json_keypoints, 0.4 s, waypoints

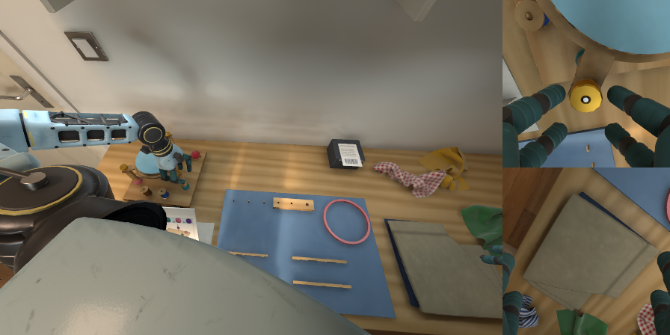R 378 -440 282, 0 0 -100, 50 87 0, 112, tips 19 -66 131, 19 66 131, -19 66 131, -19 -66 131. L 296 415 139, 2 -8 -100, 98 20 0, 33, tips 18 25 131, 19 -25 131, -19 -25 131, -19 25 131. Base. Head 29 57. Camera 113 33 716, 47 26 -84, 48 -88 0
{"right": {"points": [377.3, -440.0, 402.4, 345.0, -496.7, 282.1, 410.4, -382.4, 282.8], "thumb": [18.6, -65.9, 131.1], "index": [18.6, 65.7, 131.2], "middle": [-18.6, 65.7, 131.2], "ring": [-18.6, -65.7, 131.2]}, "left": {"points": [293.2, 425.3, 258.1, 321.6, 420.5, 138.7, 269.7, 409.8, 138.5], "thumb": [18.3, 24.6, 130.9], "index": [18.6, -24.6, 131.4], "middle": [-18.6, -24.5, 130.9], "ring": [-18.6, 24.6, 130.8]}, "base": [0.0, 0.0, 0.000], "head": [0.500, 1.000]}

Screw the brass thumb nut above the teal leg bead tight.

{"right": {"points": [377.2, -439.9, 402.4, 344.9, -496.7, 282.1, 410.4, -382.5, 282.7]}, "left": {"points": [297.3, 426.5, 259.2, 322.7, 439.5, 139.7, 287.6, 400.0, 139.6], "thumb": [18.3, 25.4, 130.9], "index": [18.6, -24.5, 131.4], "middle": [-18.6, -24.3, 131.5], "ring": [-18.6, 24.4, 130.8]}, "base": [0.0, -0.1, 0.000], "head": [0.499, 0.998]}
